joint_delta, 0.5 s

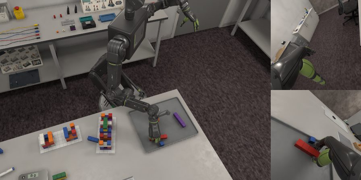R joints 8 28 0 89 -2 -75 56, 465 -456 22, 0 0 -100, 58 -81 0, 19, tips 15 31 124, 23 65 125, 6 65 125, -10 40 63, -21 39 57. L joints 19 72 13 134 73 -98 38, 369 344 366, 0 0 -100, -100 0 0, 96, tips 15 12 123, 21 -106 124, 4 -106 125, -13 -107 122, -28 -104 102. Torso joints 445. Base. Camera 542 -1142 1469, -21 55 -81, 90 42 6

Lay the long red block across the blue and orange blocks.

R499518521568523433479485t503529489i498485495m500485494r500500494l500501496 L500500501500500500500500 B500500500
